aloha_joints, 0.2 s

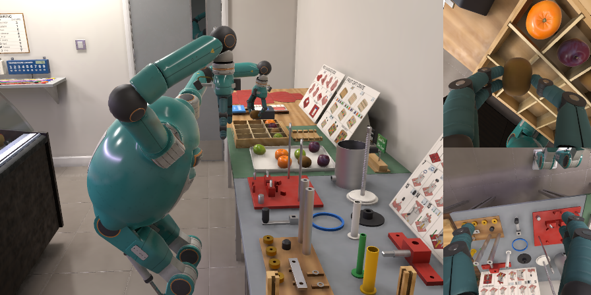R joints 70 135 1 109 144 -112 -55, 288 -350 307, 0 0 -100, 0 100 0, 126, tips 0 -75 146, 12 74 147, -12 74 147. L joints 116 113 -81 90 -83 104 -44, 402 586 105, -16 14 -98, 67 -71 -21, 38, tips 0 28 145, 12 -26 147, -12 -28 147. Torso joints 336. Base. Camera 345 -1449 629, -6 94 -33, 100 5 -2
[2.027, 1.979, -1.419, 1.570, -1.441, 1.816, -0.766, 0.30, 0.000, 0.028, 0.145, 0.012, -0.026, 0.147, -0.012, -0.028, 0.147, 1.219, 2.353, 0.011, 1.903, 2.506, -1.962, -0.963, 1.00, 0.000, -0.075, 0.146, 0.012, 0.074, 0.147, -0.012, 0.074, 0.147, 0.336, 0.000, 0.000, 0.000]

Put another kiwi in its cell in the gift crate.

[1.989, 1.969, -1.437, 1.478, -1.446, 1.784, -0.740, 0.18, 0.000, 0.018, 0.143, 0.012, -0.018, 0.145, -0.012, -0.019, 0.145, 1.220, 2.353, 0.010, 1.903, 2.505, -1.963, -0.963, 1.00, 0.000, -0.075, 0.146, 0.012, 0.074, 0.147, -0.012, 0.074, 0.147, 0.336, 0.000, 0.000, 0.000]
